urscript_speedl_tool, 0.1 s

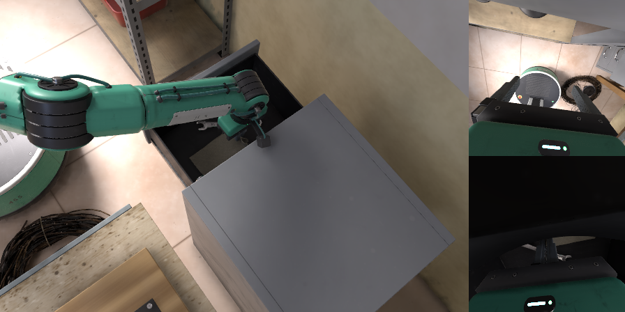R 65 980 421, -3 100 -3, -79 -4 -61, 2. L -406 650 859, 0 100 0, 60 0 -80, 110. Camera 1035, 5 94 35, 100 -6 0

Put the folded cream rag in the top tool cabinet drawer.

speedl(in_tool([-0.004, -0.047, 0.064, 0.00, 0.00, 0.00]), a=5) # right
rq_move(254) # right
speedl(in_tool([0.000, 0.000, 0.000, 0.00, 0.00, 0.00]), a=5) # left
rq_move(0) # left
